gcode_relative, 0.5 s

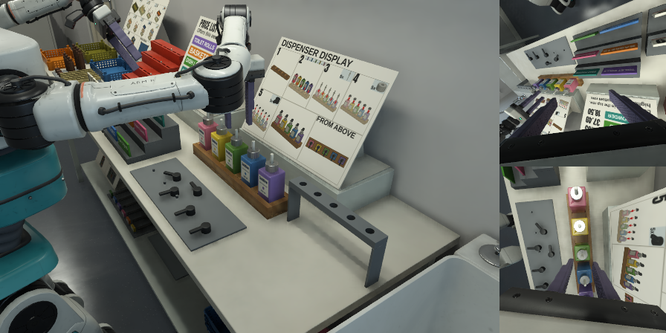R 547 -245 1006, 1 0 -100, 87 -50 1, 46. L 540 174 1090, 21 -60 -77, 41 77 -48, 128. Base. Camera -177 -895 1445, 66 55 -51, 64 -77 0

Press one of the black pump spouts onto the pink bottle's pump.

T1 G91 G1 X-13.1 Y-36.4 Z1.0 A-0.2 B0.1 C19.7 S46.2
